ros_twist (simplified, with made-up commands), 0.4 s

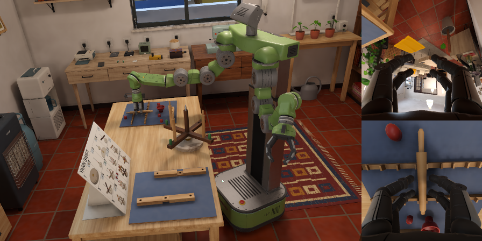R 627 -437 34, 0 0 -100, -41 -91 0, 30, tips 18 -23 146, 18 23 146, -18 23 146, -18 -23 146. L 356 672 242, 54 47 -70, -66 76 0, 37, tips 19 27 146, 18 -26 146, -18 -26 146, -18 26 147. Base. Camera 1081 1455 1032, -32 -81 -50, -91 41 -7

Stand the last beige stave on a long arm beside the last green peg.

right_twist: {linear: {x: 0.000, y: 0.000, z: 0.000}, angular: {x: 0.00, y: 0.00, z: 0.00}}
right_gripper: {position: 0.007}
right_thumb: {thumb_x: 0.000, thumb_y: 0.030, thumb_z: 0.000}
right_index: {index_x: 0.000, index_y: -0.026, index_z: 0.000}
right_middle: {middle_x: 0.000, middle_y: -0.028, middle_z: 0.000}
right_ring: {ring_x: 0.000, ring_y: 0.027, ring_z: 0.000}
left_twist: {linear: {x: 0.000, y: 0.000, z: 0.000}, angular: {x: 0.00, y: 0.00, z: 0.00}}
left_gripper: {position: 0.037}
left_thumb: {thumb_x: 0.000, thumb_y: 0.000, thumb_z: 0.000}
left_index: {index_x: 0.000, index_y: 0.000, index_z: 0.000}
left_middle: {middle_x: 0.000, middle_y: 0.000, middle_z: 0.000}
left_ring: {ring_x: 0.000, ring_y: 0.000, ring_z: 0.000}
cmd_vel: {linear: {x: 0.000, y: 0.000}, angular: {z: 0.000}}
